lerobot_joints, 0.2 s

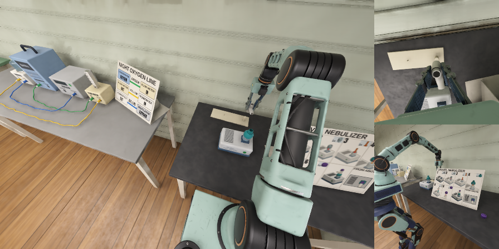R joints 1 53 -2 63 2 64 -11, 667 -25 142, 0 0 -100, 14 -99 0, 28. Torso joints 379. Base. Camera -9 159 708, 58 20 -79, 32 -95 0
{"j1.pos": 1.2, "j2.pos": 52.8, "j3.pos": -1.8, "j4.pos": 63.0, "j5.pos": 1.6, "j6.pos": 64.3, "j7.pos": -10.9, "grip.pos": 20, "t1.pos": 378.7, "forward.pos": 0.0, "left.pos": 0.0, "turn_left.pos": 0.0}

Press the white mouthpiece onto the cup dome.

{"j1.pos": 1.0, "j2.pos": 48.7, "j3.pos": -2.1, "j4.pos": 64.8, "j5.pos": 1.6, "j6.pos": 66.6, "j7.pos": -9.9, "grip.pos": 0, "t1.pos": 378.7, "forward.pos": 0.0, "left.pos": -0.2, "turn_left.pos": 0.0}
